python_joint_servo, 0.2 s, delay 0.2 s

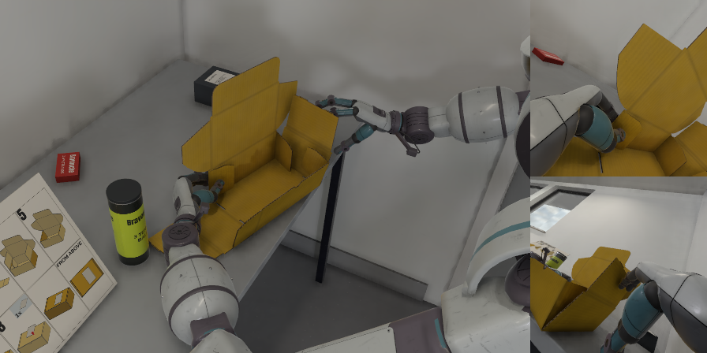R joints -7 69 2 104 36 32 25, 610 -463 904, 76 39 -52, 46 24 85, 119, tips 21 -14 152, 30 122 155, 6 130 155. L joints 69 20 -65 70 140 -22 -20, 793 -175 851, -21 -94 -26, -96 25 -14, 2, tips 25 -52 150, 27 -73 153, 5 -75 156. Torso joints 472. Base. Camera 204 752 1810, 33 -69 -65, -88 -47 4
right.servo_j([-0.129, 1.206, 0.035, 1.816, 0.636, 0.562, 0.429])
right.gripper.move(0.119)
right.move_thumb(0.021, -0.014, 0.152)
right.move_index(0.030, 0.122, 0.155)
right.move_middle(0.006, 0.130, 0.155)
left.servo_j([1.202, 0.349, -1.127, 1.220, 2.446, -0.385, -0.350])
left.gripper.move(0.002)
left.move_thumb(0.025, -0.052, 0.150)
left.move_index(0.027, -0.073, 0.153)
left.move_middle(0.005, -0.075, 0.156)
torso.move(0.472)
base.move(0.000, 0.000, 0.000)

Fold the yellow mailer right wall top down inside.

right.servo_j([-0.066, 1.352, -0.027, 1.866, 0.647, 0.435, 0.510])
right.gripper.move(0.118)
right.move_index(0.030, 0.119, 0.156)
right.move_middle(0.006, 0.130, 0.154)
left.servo_j([1.202, 0.349, -1.127, 1.215, 2.445, -0.388, -0.353])
left.gripper.move(0.000)
left.move_thumb(0.024, -0.077, 0.138)
left.move_index(0.029, -0.054, 0.145)
